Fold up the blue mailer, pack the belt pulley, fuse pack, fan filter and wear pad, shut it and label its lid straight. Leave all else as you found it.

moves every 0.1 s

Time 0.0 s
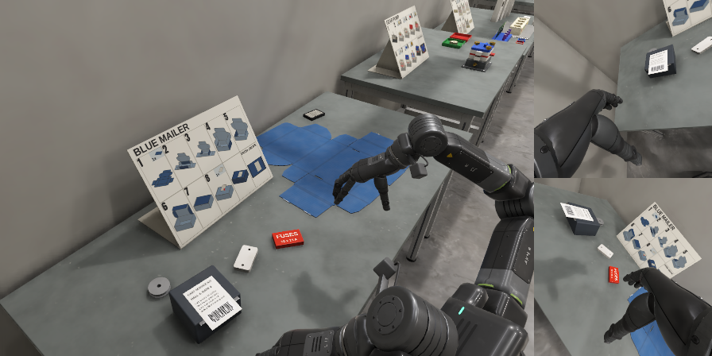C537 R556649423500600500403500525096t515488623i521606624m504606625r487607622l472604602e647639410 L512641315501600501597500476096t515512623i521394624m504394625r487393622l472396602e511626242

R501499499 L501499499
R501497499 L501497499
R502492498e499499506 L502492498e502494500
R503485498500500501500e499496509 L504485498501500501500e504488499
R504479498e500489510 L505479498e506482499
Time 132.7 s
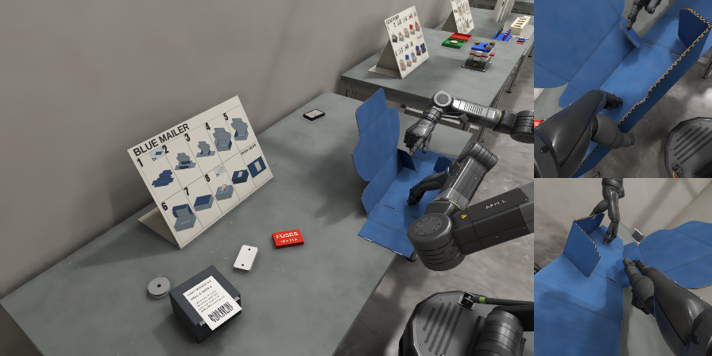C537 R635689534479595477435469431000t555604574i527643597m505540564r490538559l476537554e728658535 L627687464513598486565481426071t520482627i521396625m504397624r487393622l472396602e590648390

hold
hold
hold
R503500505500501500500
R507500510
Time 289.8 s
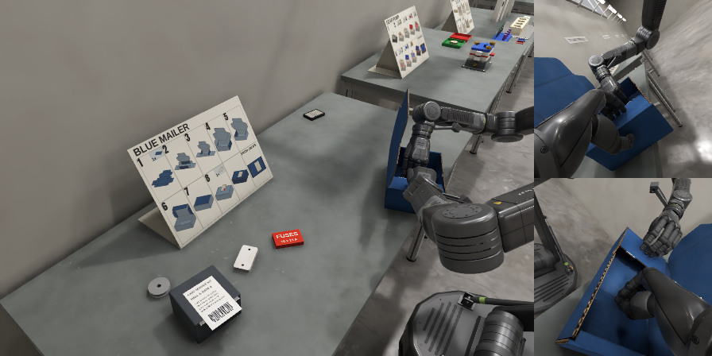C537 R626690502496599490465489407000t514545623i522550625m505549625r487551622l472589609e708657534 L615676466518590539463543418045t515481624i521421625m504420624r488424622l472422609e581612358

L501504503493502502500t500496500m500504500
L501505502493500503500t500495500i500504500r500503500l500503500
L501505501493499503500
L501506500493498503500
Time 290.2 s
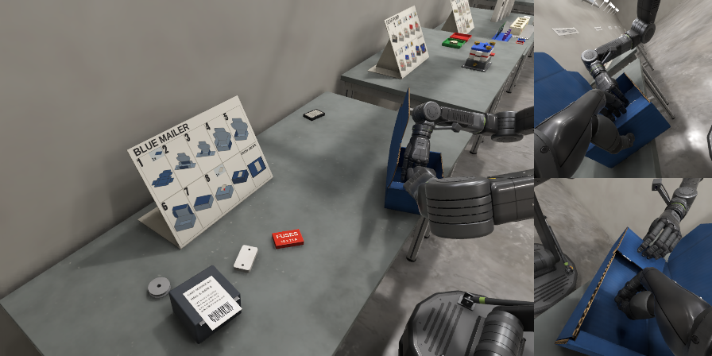C537 R626690502496599490465489407000t514545623i522550625m505549625r487551622l472589609e708657534 L615677466515594531462534414041t515479624i521424625m504423625r488427622l472425609e578602366

L500506499493498503500
L500505499494498503500
L500504498495498502500
L500503499t499501500i500501500
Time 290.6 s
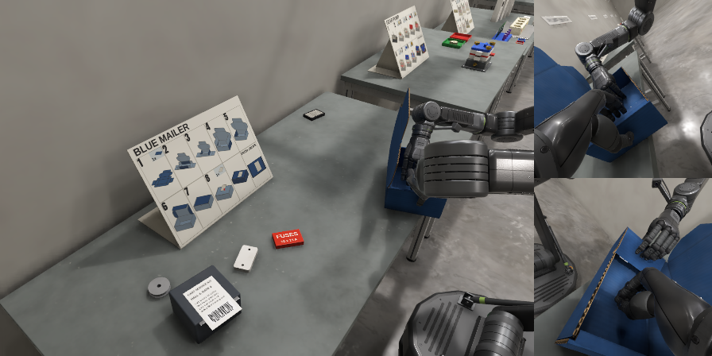C537 R626690502496599490465489407000t514545623i522550625m505549625r487551622l472589609e708657534 L615679465511596524464527411038t515477624i521424625m504424625r488427622l472425609e577591376

Lt500502500
L500502499499500501500t500503500i500499500
Lt500505501m500500501r500496500l500496500
L500501500
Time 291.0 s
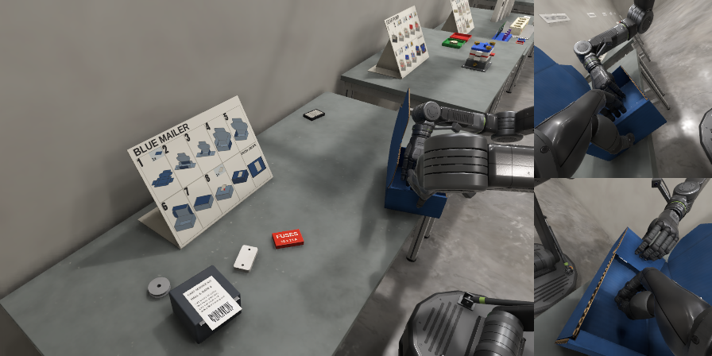C537 R626690502496599490465489407000t514545623i522550625m505549625r487551622l472589609e708657534 L615679465510597524463526411043t515481624i521423625m504423625r488425622l472423609e577589378

L500499500500500500500r500496500
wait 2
Li500501501
hold
L500501500t500495500i500499500r500504500l500503500
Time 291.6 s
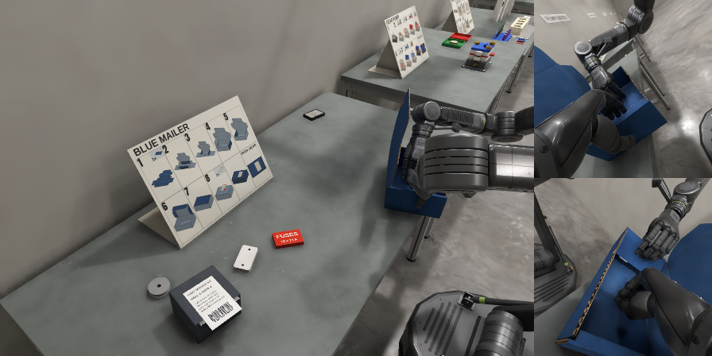C537 R626690502496599490465489407000t514545623i522550625m505549625r487551622l472589609e708657534 L615679465510597524463526411045t515483625i521422626m504423626r488423622l472421609e577589378

L500503501499500500500t500494500r500505500l500504500
L499504501498501500500r500505500l500504500
L500505501497501501500t500495500r500505500l500505500
L500505501t500495500r499500500l501505500
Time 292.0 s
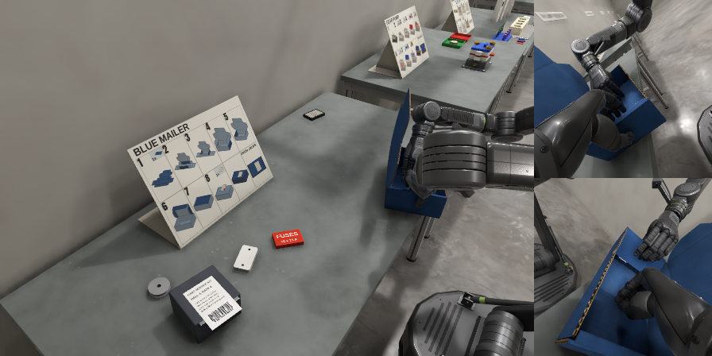C537 R626690502496599490465489407000t514545623i522550625m505549625r487551622l472589609e708657534 L615680465510597521462524411039t515477625i521421625m504423625r488428622l472427609e577589379

L500505500498501501500t500495500r500499500l501505500
L499505499498500500500t500495499i500502500m500502500r500499500l500498500
L500505498497500501500t500493498i500504500r500502500
L500505498m500503499
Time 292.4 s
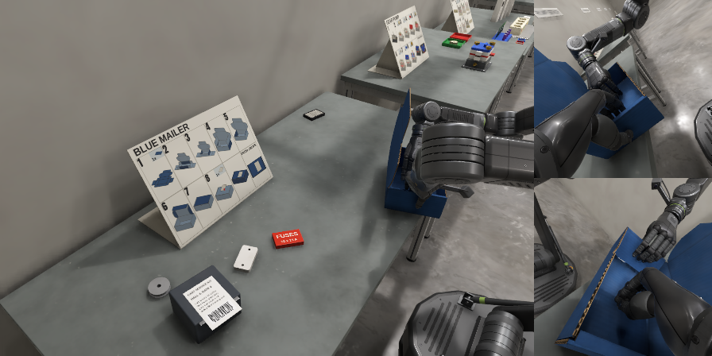C537 R626690502496599490465489407000t514545623i522550625m505549625r487551622l472589609e708657534 L615682464509598519461521410034t515472624i521423625m504424625r487428622l472427609e577587382

L500504498498500501500t500495499i500505500m500504500l500500499
L500504497498500500500t501495499r500502500l500501500
L500504497497500500500t501494499i500505500m500503500r500503499e499500501
L500504497t501493499i500505499m500504499r501503499l500501500
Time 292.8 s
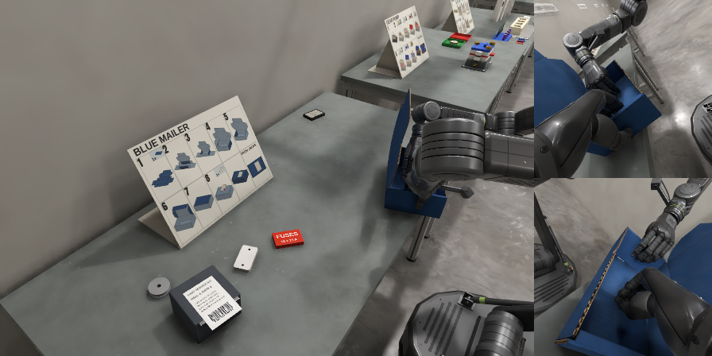C537 R626690502496599490465489407000t514545623i522550625m505549625r487551622l472589609e708657534 L614683463508598516461518410027t515468623i521426625m504427625r487430621l472427609e577586384

Lt500493499i500506499m500504499r501503499l500502500
Lt500493498i500506499m500504499
L501501499t500493498i500506499m500504499r500502500l500502500
Lt501492498i500506499m500504499r500502500
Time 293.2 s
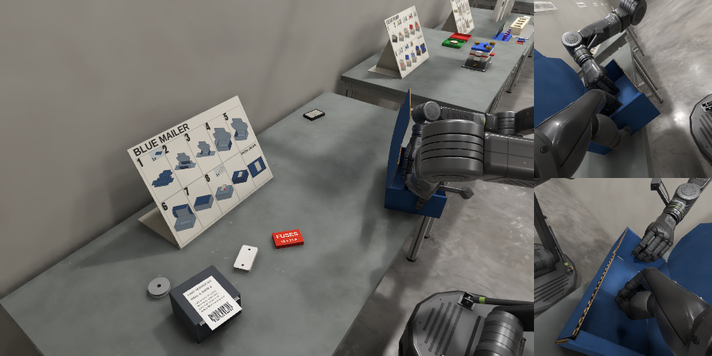C537 R626690502496599490465489407000t514545623i522550625m505549625r487551622l472589609e708658534 L614683463508598516461518410020t515465623i521429625m504430624r488432621l472429609e577587383

Lt501491497i500507498m500504499r499500501
Lt502490497l501501500
Li499507499m501504499r500501500
hold
Ll500501500
hold
Lt502490497
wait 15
Li500507498m500504499l500501500
hold
Lt502489497i500508498
Lt504476491i500515496m500507498r500503500
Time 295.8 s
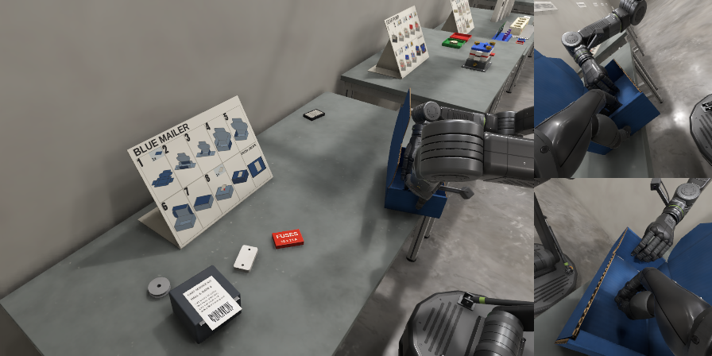C537 R626690502496599490465489407000t514545623i522550625m505549625r487551622l472589609e708658534 L614683463508598516461518410018t515465623i521431625m504432624r488433621l472432609e577587383

Lt506464482i500521493m500511496r500504499
Lt506464481i500522492r500505499
Lt506463480i499523492m500512496r500505499l500501500
hold
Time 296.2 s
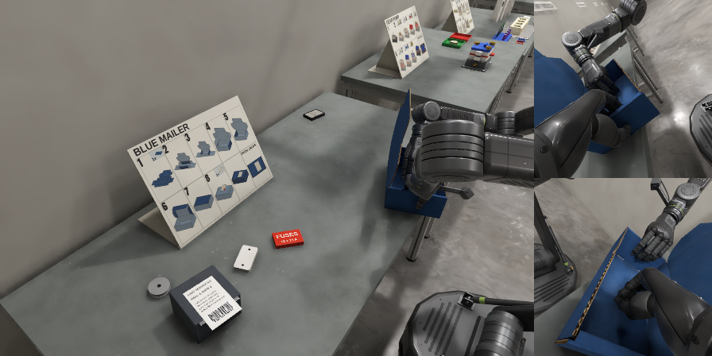C537 R626690502496599490465489407000t514545623i522550625m505549625r487551622l472589609e708658534 L614683463508598516461518410016t515463623i522432624m504433624r488435621l472432609e577587383

hold
Lr501505499
hold
hold
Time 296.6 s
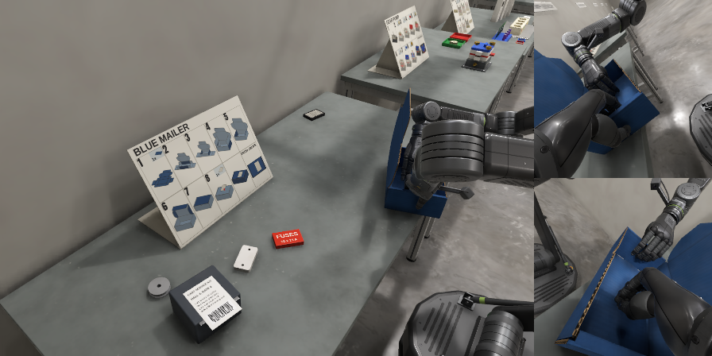C537 R626690502496599490465489407000t514545623i522550625m505549625r487551622l472589609e708658534 L614683463508598516461518410014t515463623i520434624m503435624r488436621l472433609e577587383

Lt506463479m501510496r500505498
hold
hold
hold
